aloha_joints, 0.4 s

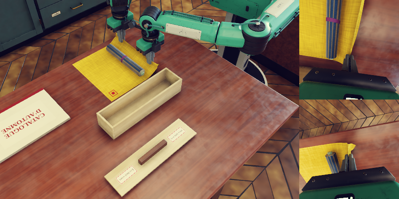R joints 100 61 -105 110 -88 82 -30, 544 -333 42, 0 0 -100, -98 21 0, 2. L joints 87 -3 -89 71 87 -90 -27, 587 -147 42, 0 0 -100, -98 21 0, 2. Torso joints 454. Camera 1382 396 922, -53 -36 -76, -57 82 1
[1.521, -0.060, -1.559, 1.247, 1.518, -1.571, -0.478, 0.02, 1.738, 1.064, -1.837, 1.914, -1.541, 1.425, -0.525, 0.02, 0.454]

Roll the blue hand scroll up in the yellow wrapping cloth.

[1.541, -0.077, -1.540, 1.193, 1.530, -1.591, -0.514, 0.00, 1.755, 1.047, -1.818, 1.872, -1.515, 1.455, -0.552, 0.00, 0.454]
